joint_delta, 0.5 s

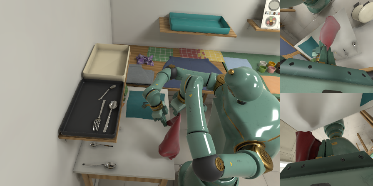R joints 101 22 -82 93 -101 118 46, 422 -37 175, -46 17 -87, -23 -97 -7, 2. L joints 130 26 -75 106 158 -117 -101, 400 42 362, 9 -19 -98, 74 67 -6, 2. Torso joints 245. Base. Camera 575 650 1028, 0 -74 -68, -100 -5 5

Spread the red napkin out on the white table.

R494562541579484468641501 L532537458518484555647501
